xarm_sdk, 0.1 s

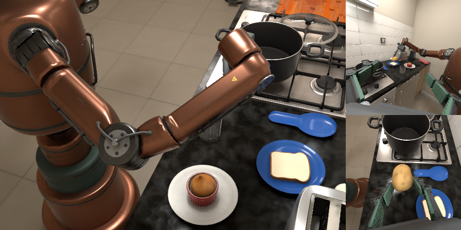R 573 -474 194, 36 34 -87, 86 -49 16, 64. L 516 116 350, -4 -100 -8, -99 5 -15, 138. Camera 96 -1157 930, 23 66 -71, 92 -39 -6
right.set_servo_cartesian([572.9, -473.9, 194.3, 169.6, -27.8, 65.0])
right.set_gripper_position(397)
left.set_servo_cartesian([516.2, 116.4, 349.5, -116.5, -80.1, -156.2])
left.set_gripper_position(850)

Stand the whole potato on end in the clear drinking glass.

right.set_servo_cartesian([562.8, -470.6, 194.9, 166.3, -20.7, 72.4])
right.set_gripper_position(244)
left.set_servo_cartesian([515.9, 116.5, 349.6, -116.4, -80.1, -156.3])
